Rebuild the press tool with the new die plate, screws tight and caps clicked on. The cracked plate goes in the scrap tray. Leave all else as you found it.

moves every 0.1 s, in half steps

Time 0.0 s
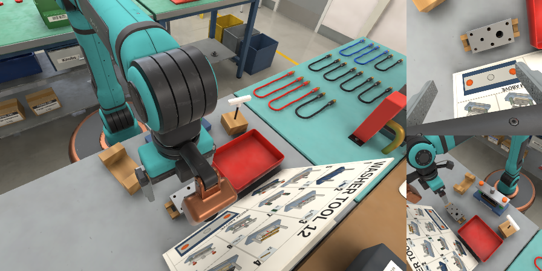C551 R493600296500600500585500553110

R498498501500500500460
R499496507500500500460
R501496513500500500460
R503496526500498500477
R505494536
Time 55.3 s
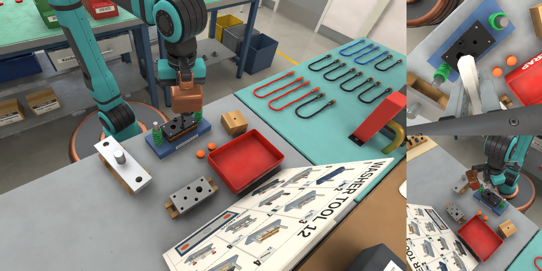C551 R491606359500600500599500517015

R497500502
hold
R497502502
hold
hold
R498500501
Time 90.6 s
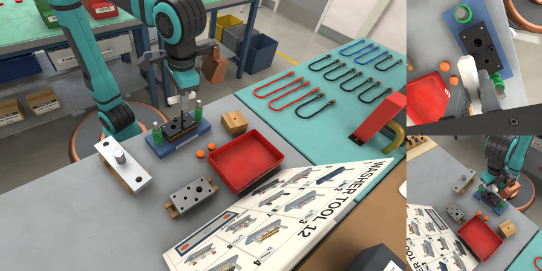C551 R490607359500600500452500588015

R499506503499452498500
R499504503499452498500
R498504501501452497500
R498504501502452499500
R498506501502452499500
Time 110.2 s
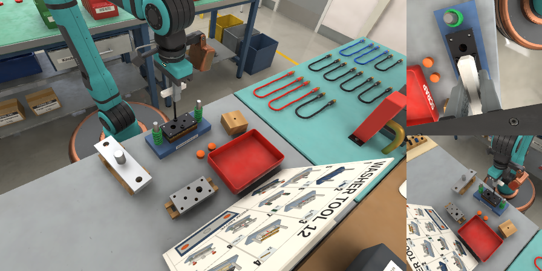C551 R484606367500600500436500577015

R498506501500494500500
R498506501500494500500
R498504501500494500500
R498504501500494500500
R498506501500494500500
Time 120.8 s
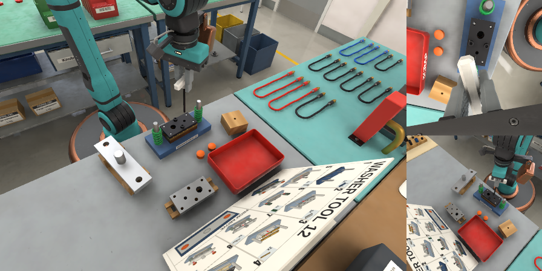C551 R492595364500600500412500547015

R520496502500550500500
R519498505499548498500
R521496504499548498500
R521496504499548498500
R521496500502550499500
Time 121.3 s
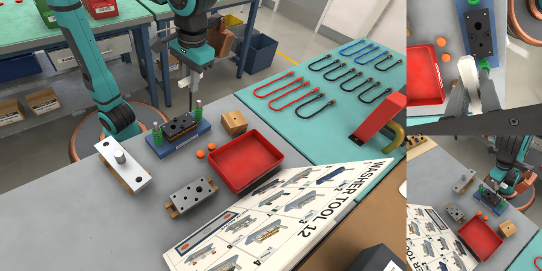C551 R497595365501600500434501575015

R522496502502550499500
R523496503500550500500
R521496504500548500500
R520496502500548500500
R522496502500548500500
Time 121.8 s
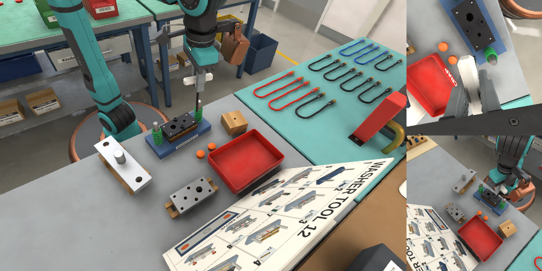C551 R502595365501600500465500594015

R522496502500550500500
R522498502500550500500
R518496503499550498500
R518496503499548498500
R521496504499548498500
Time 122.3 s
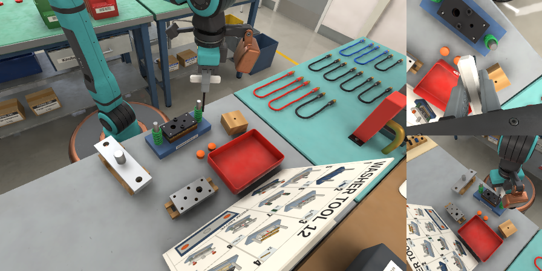C551 R506594365501600500500500600015

R522496502500548500500
R522498502500550500500
R522496502500550500500
R519496501502550499500
R519496501502546499500
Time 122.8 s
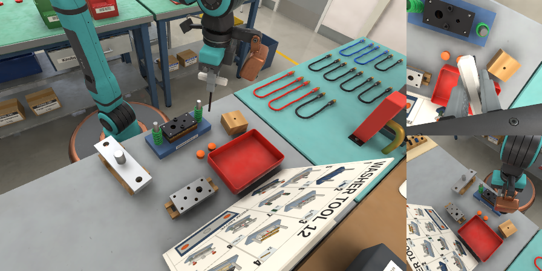C551 R511594365501600500536500593015

R513498502500532500500
hold
R502498503
hold
hold
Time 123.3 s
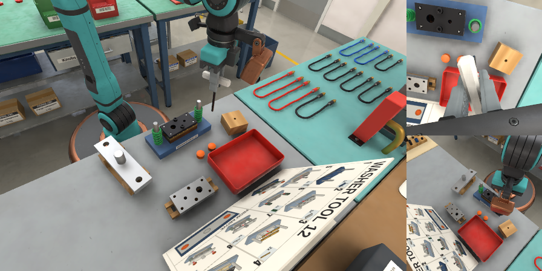C551 R513594366501600500548500588015

hold
R503498505500518500500
R508498507502534499500
R515498510502546499500
R520498511500548500500
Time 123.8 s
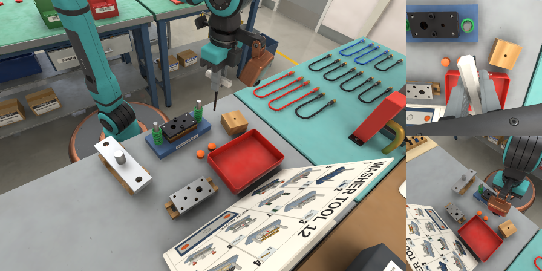C551 R515594367501600500563499577015

R520498511500548500500
R520498511500550500500
R520498511500550500500
R520498511500550500500
R520498511500548500500
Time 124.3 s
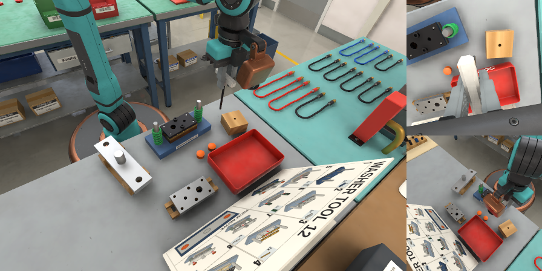C551 R520594369500600500587500550015

R520498511500548500500
R520498511500548500500
R520500511500550500500
R519500512500550500500
R517498513499550498500
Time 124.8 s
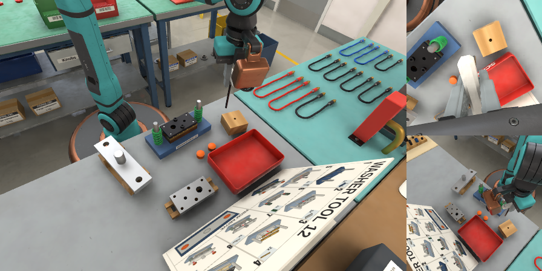C551 R525595371500600500599500516015

R517498513499548498500
R519498512500548500500
R518498511502548499500
R519498510502550499500
R518498508502550499500
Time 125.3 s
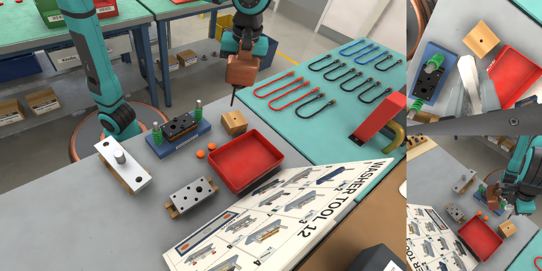C551 R529595373501600500598499481015

R519498512500550500500
R519500512500548500500
R519500512500548500500
R518500511500548500500
R517504509500550500500
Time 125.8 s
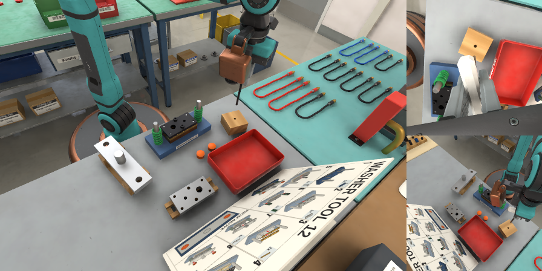C551 R533596375500600500585500448015

R511514507500550500500
R507526505500550500500
R501538502502548499500
R499542498502548499500
R498542501500546500500
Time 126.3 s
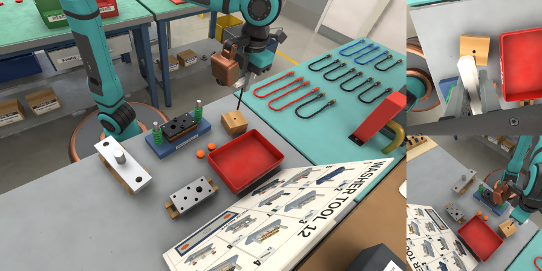C551 R535602376500600500561500421015

R497538499500544500500
R498534501500536500500
R498526501500530500500
R498518501500522500500
R498512501500516500500
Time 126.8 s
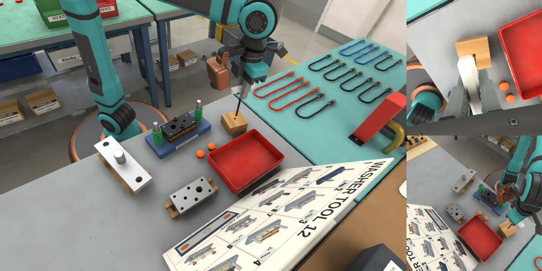C551 R535609376500600500541500409015

hold
hold
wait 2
R494500501
R494504501
R493508499
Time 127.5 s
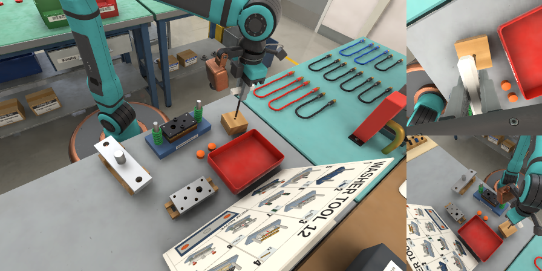C551 R535610376500600500539500408015

R496510500
R496510500
R498508501
R498508501
R498508501
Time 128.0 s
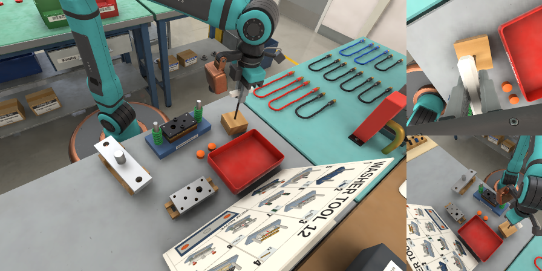C551 R534612376500600500539500408015

R496510500
R496510500
R496512500
R497512499
R498512501
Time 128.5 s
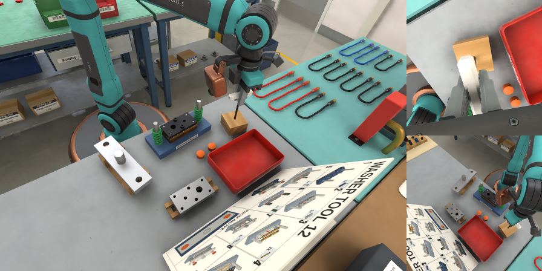C551 R534615376500600500539500408015

R498512501
R498512501
R498512501
R498512501
R498510501
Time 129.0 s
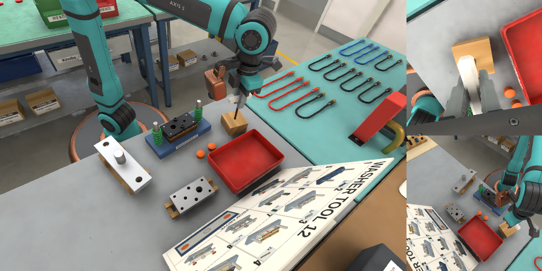C551 R534619376500600500539500408015

R498508501
R497506499
R496504500
R496502500
hold
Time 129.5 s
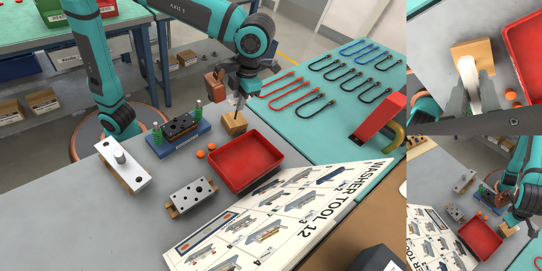C551 R534620376500600500539500408015

hold
R498498501500500500515
hold
hold
hold
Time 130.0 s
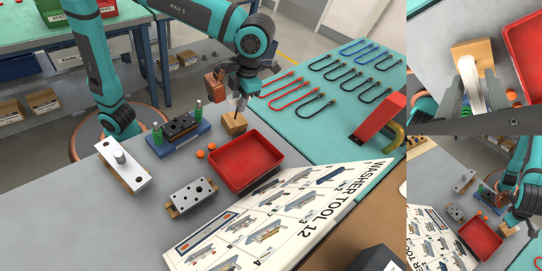C551 R534621376500600500539500408030

hold
hold
hold
R497492502
R497482502
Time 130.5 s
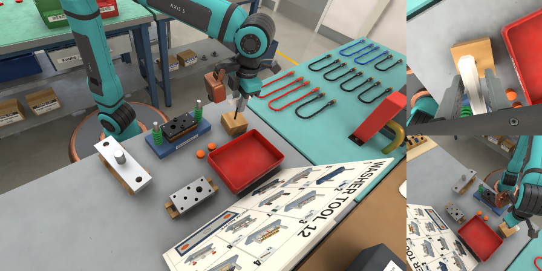C551 R534620376500600500539500408030

R497468502
R498454501
R496440500
R492432498500500500496
R477432492500496500500
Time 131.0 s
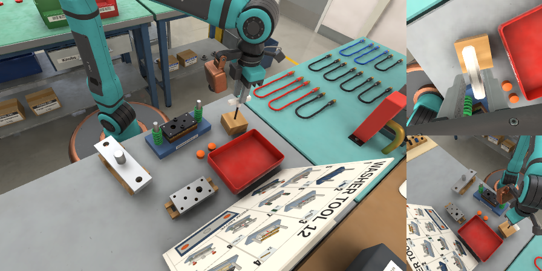C551 R534610376500600500539500408026

R459440484500492500500
R431458475500488500500
R410476468499484498500
R396492463500480500500
R390498461498478501500
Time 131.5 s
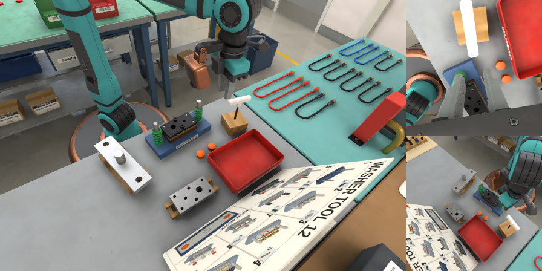C551 R519604370500600500548500412026

R389500459498478501500
R388500460498478501500
R390504461498478501500
R397512464498480501500
R416528470498484501500
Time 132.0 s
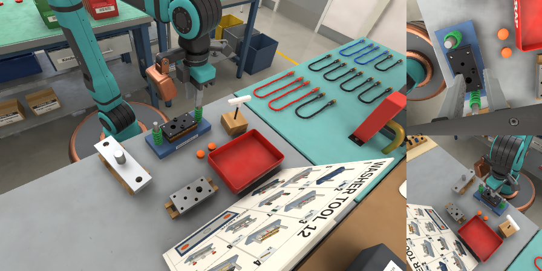C551 R497605362500600500561500421026

R437546478500490500500
R463564487
R481572495498498501500
R493568499
R497560502
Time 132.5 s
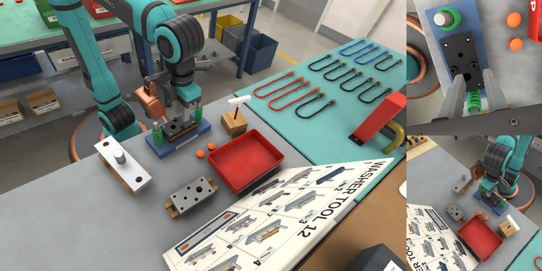C551 R490618359500600499564500423026

R498544501500500500500
R498530501
hold
hold
hold
hold
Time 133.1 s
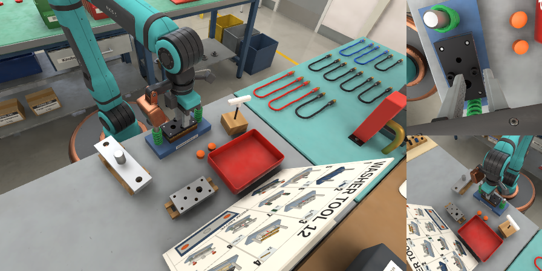C551 R490624359500600500564500423026

R500500500500500500496
R500504500
R498508501
R498510501
R498512501
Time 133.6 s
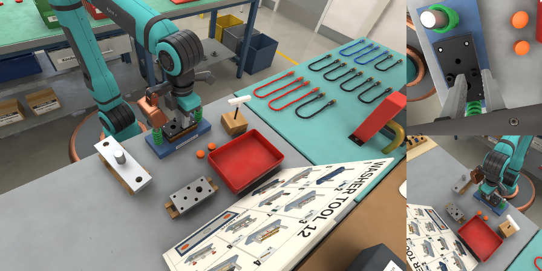C551 R490625359500600500564500423022

R498514501
R498514501
R498514501
R499512503
R499510503
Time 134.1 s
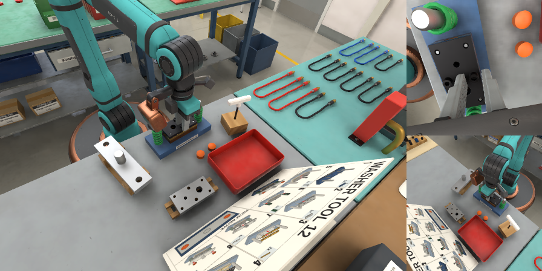C551 R490629359500600500564500423022

R499506503
R498502501
hold
hold
R498498501500500500496
hold
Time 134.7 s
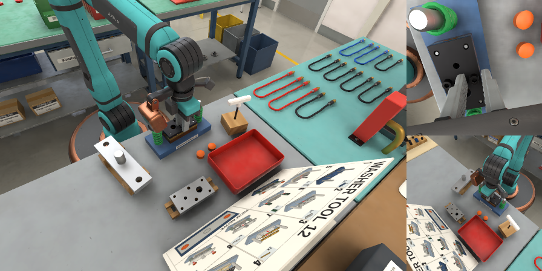C551 R490629359500600500564500423018

R498498501500500500496
hold
R498498501500500500496
hold
R498498501500500500497
hold
R498498501500500500497
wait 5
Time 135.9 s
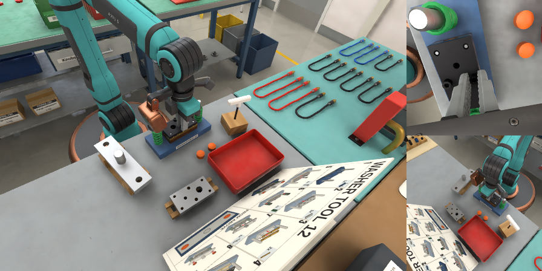C551 R490629359500600500564500423012

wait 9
R498498501498496501500
R498498501498484501500
R498498501500472500500
R498498501500464500500
R498498501500460500500
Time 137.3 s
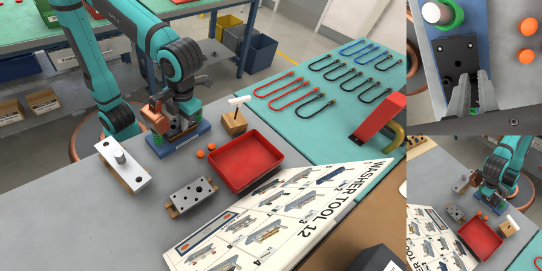C551 R490629359500600500575500434012

R498498501499460498500
R498498501499460498500
R498498501500460500500
R498498501500460500500
R498498501500460500500
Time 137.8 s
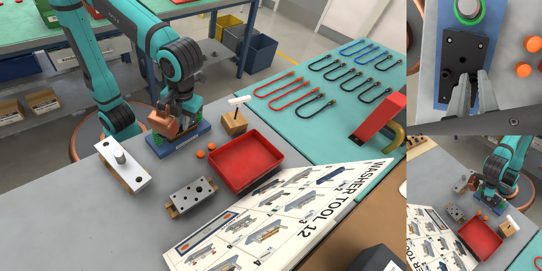C551 R490629359500600500591500458012

R498498501500460500500
R498498501500460500500
R498498501500460500500
R498498501500460500500
R498498501500460500500
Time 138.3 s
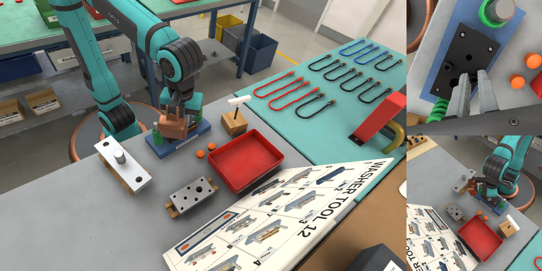C551 R490629359500600500599500486012

R498498501499460498500
R498498501499460498500
R498498501500460500500
R498498501498464501500
R498498501500476500500
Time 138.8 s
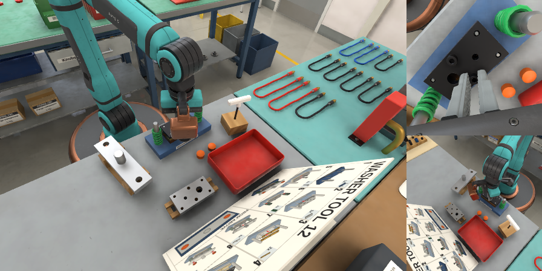C551 R490629359500600500599500512012

hold
hold
hold
hold
R498498501498478501500
R498498501498448501500
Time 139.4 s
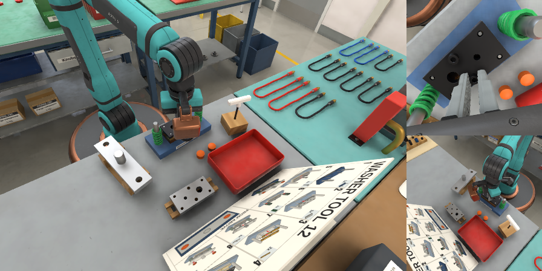C551 R490629359500600500597500522012

R498498501500420500500
R499498503500408500500
R499498503500406500500
R499498503500406500500
R498498501500404500500
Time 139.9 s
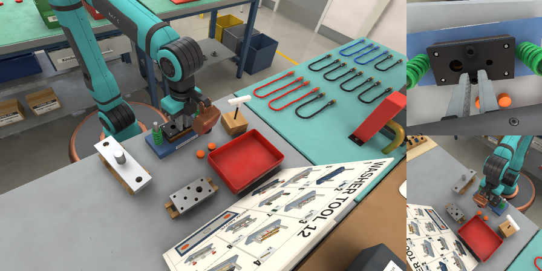C551 R490629359500600499564500577012

R498498501500404500500
R498498501500404500500
R498498501500406500500
R498498501500406500500
R498498501500406500500
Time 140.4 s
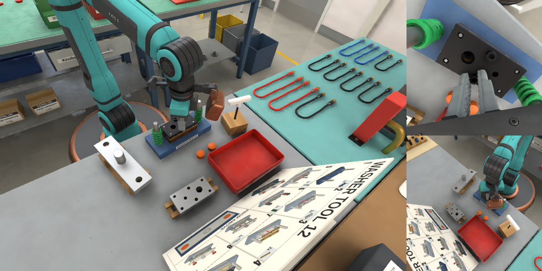C551 R490629359500600499500501600012

R498498501500404500500
R498498501500404500500
R498498501500404500500
R498498501500406500500
R498498501500406500500
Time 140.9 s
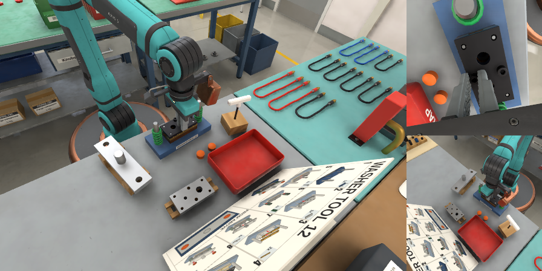C551 R490629359501600500436501577012

R498498501500406500500
R498498501500404500500
R498498501500404500500
R498498501500404500500
R498498501498406501500
